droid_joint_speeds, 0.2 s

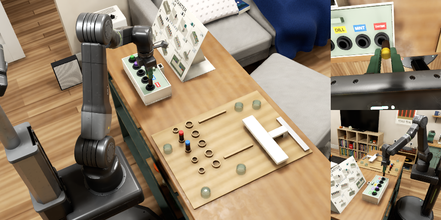R joints -52 39 84 0 57 53, 426 360 168, 0 -1 -100, -1 -100 1, 18. Torso joints 506. Base. Camera 7 -916 1432, 23 62 -75, 90 -43 -8

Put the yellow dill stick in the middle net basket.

[-0.26, 0.29, -0.59, 0.00, 0.29, 0.26, 1.00, 0.000, 0.000, 0.000, 0.00]
